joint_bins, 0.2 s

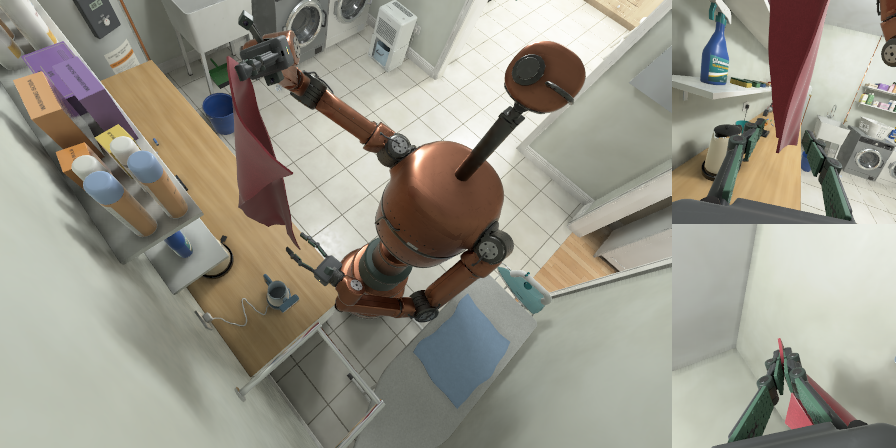R joints 85 86 -29 79 -51 25 -172, 554 -342 2017, 72 51 47, 69 -57 -44, 3. L joints 32 8 -31 89 -90 44 121, 511 -227 1302, 14 -99 -3, -99 -14 0, 66. Torso joints 643. Camera 778 101 2450, -35 -24 -91, -75 65 11

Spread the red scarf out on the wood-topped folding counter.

128 128 128 128 128 128 128 0 128 128 128 128 128 128 128 49 128
